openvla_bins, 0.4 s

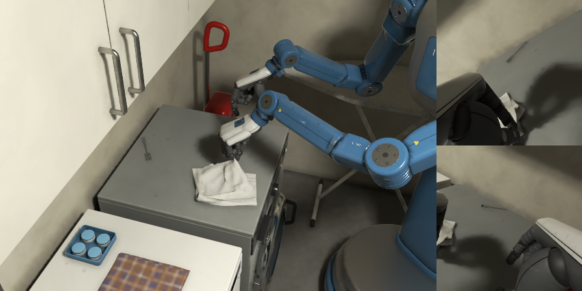R 109 -127 1824, -7 90 44, -97 -15 17, 28, tips 21 32 177, 22 102 178, 9 62 106, -14 57 94, -30 55 85. L 57 37 1714, -1 77 64, 100 1 0, 0, tips 21 -56 177, 23 -74 179, 9 -64 89, -14 -61 79, -31 -60 72. Camera 2044, 0 -77 -64

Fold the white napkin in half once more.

132 147 108 138 130 126 35 129 134 127 129 121 127 128 128 127 129 128 127 128 128 127 117 117 72 129 140 136 1 128 128 128 128 128 128 128 128 128 128 128 128 128 128 128
